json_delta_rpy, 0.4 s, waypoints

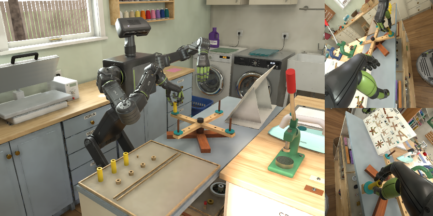R 330 -17 138, 7 2 -100, 70 71 6, 13, tips 16 33 124, 24 61 125, 6 61 125, -10 43 57, -21 41 52. L 317 291 205, -1 0 -100, -46 89 0, 72, tips 15 -3 124, 21 -90 125, 4 -90 126, -12 -91 121, -28 -93 108. Base. Camera 1088 -1209 663, -54 76 -36, 82 57 -2

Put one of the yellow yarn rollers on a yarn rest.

{"right": {"position": {"x": -0.3, "y": 0.0, "z": -4.5}, "rotation": {"roll": 0.0, "pitch": 0.1, "yaw": 0.0}, "grip": 0.00, "thumb": {"thumb_x": 0.1, "thumb_y": 6.2, "thumb_z": -1.5}, "index": {"index_x": -0.6, "index_y": -1.2, "index_z": -1.1}, "middle": {"middle_x": -0.2, "middle_y": -4.6, "middle_z": -1.7}, "ring": {"ring_x": -0.1, "ring_y": -0.7, "ring_z": 0.4}, "little": {"little_x": 0.3, "little_y": 0.0, "little_z": 0.1}}, "left": {"position": {"x": 0.2, "y": 0.1, "z": -0.1}, "rotation": {"roll": 0.1, "pitch": 0.0, "yaw": 0.0}, "thumb": {"thumb_x": 0.1, "thumb_y": 0.1, "thumb_z": 0.8}, "index": {"index_x": 0.1, "index_y": 0.1, "index_z": 0.5}, "middle": {"middle_x": 0.1, "middle_y": -0.1, "middle_z": -0.1}, "ring": {"ring_x": 0.1, "ring_y": 0.3, "ring_z": -0.2}, "little": {"little_x": 0.1, "little_y": -0.2, "little_z": 0.0}}}
